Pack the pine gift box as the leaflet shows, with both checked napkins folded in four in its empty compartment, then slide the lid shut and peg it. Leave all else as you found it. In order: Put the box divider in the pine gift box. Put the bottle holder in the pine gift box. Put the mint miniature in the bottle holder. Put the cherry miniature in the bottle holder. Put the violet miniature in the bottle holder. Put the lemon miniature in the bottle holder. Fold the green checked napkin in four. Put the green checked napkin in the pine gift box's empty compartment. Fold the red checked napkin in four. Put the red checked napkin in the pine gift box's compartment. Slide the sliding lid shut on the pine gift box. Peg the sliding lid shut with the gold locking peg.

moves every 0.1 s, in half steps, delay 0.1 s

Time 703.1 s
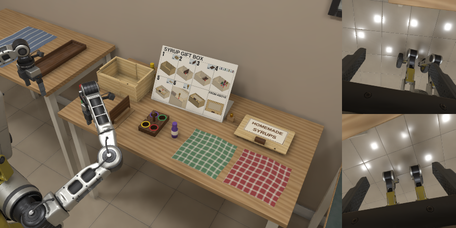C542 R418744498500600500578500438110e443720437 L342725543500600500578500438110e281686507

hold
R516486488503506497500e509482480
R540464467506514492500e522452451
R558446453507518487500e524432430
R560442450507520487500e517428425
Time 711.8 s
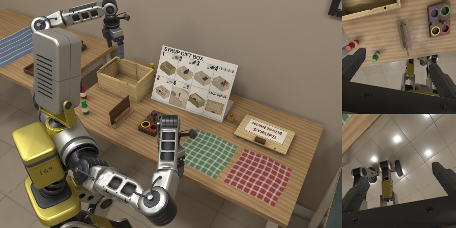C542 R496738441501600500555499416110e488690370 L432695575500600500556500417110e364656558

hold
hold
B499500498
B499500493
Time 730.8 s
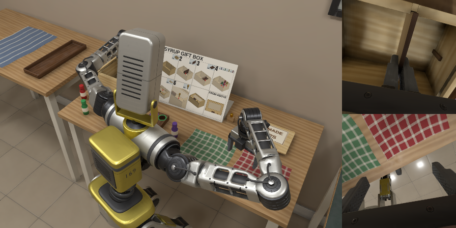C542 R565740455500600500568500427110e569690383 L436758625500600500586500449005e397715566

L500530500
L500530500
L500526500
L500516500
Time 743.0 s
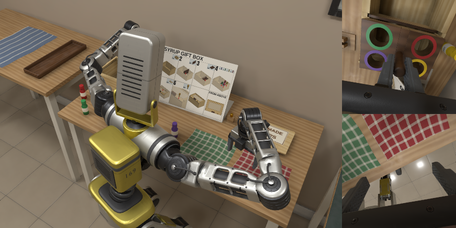C542 R565740455500600500568500427110e569690383 L447741618500600500551500586017e402713569

hold
hold
hold
L500502500
L501506499
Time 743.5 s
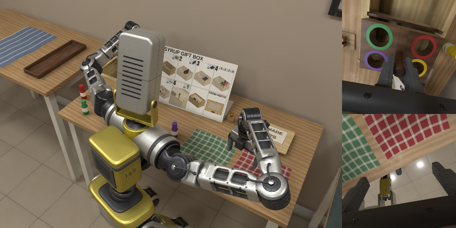C542 R565740455500600500568500427110e569690383 L448742618500600500551500586017e402713569

L499508499
L499508499
hold
hold
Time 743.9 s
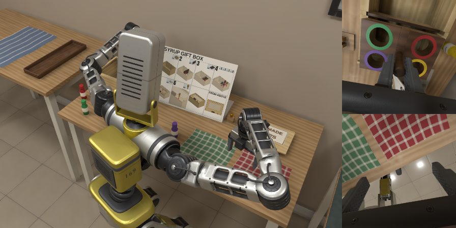C542 R565740455500600500568500427110e569690383 L448744618500600500551500586017e401713568

hold
L499506501
L499514501
L500516500
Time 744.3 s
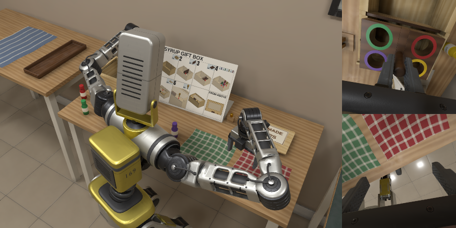C542 R565740455500600500568500427110e569690383 L448745618500600500551500586017e401713568

L501516499
L501516499
L501516501
hold
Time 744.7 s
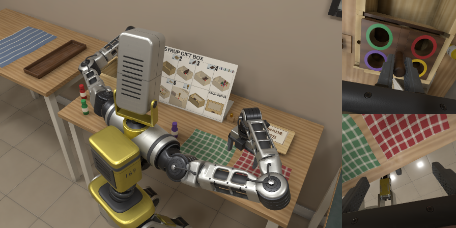C542 R565740455500600500568500427110e569690383 L448749618500600500551500586017e400714568

hold
L501498499
hold
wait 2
L500508500
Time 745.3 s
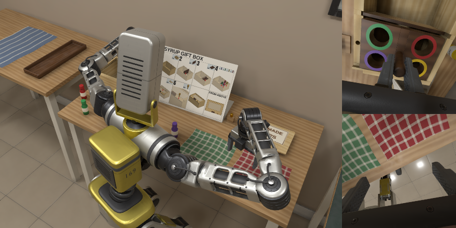C542 R565740455500600500568500427110e569690383 L448750618500600500551500586017e400714568

L500518500
L499522499
L497522497
L499522499
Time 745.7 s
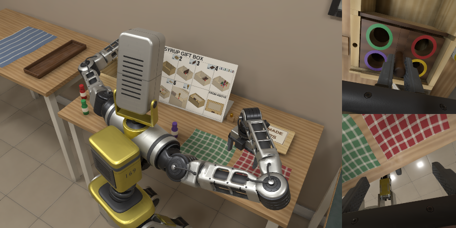C542 R565740455500600500568500427110e569690383 L448754618500600500551500586017e399715567

L500522500
L500520500
L499518499
L500510500
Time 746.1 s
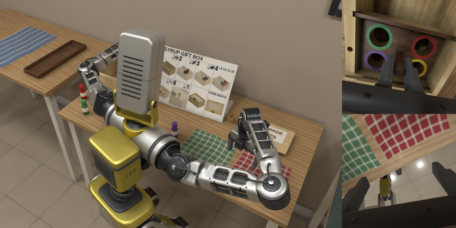C542 R565740455500600500568500427110e569690383 L448759617500600500551500586017e399716567

L500504500
hold
hold
L500508500
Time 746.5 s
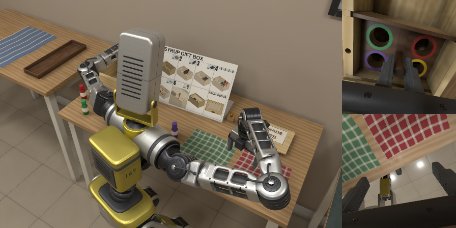C542 R565740455500600500568500427110e569690383 L448760618500600500551500586017e398716567

L500520500
L500526500
L499524499
L499522499
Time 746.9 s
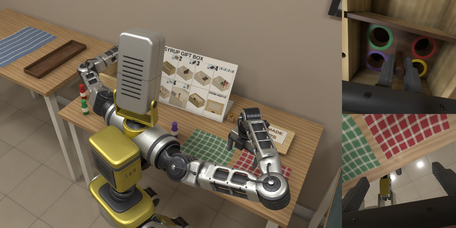C542 R565740455500600500568500427110e569690383 L448764617500600500551500586017e398717566

L499522501
L499524501
L500522500
L500512500
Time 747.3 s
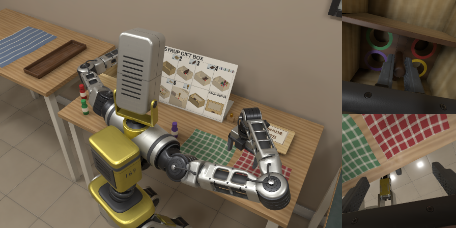C542 R565740455500600500568500427110e569690383 L448770618500600500551500586017e397718566

hold
hold
L501506499500500500517
L501504499
hold
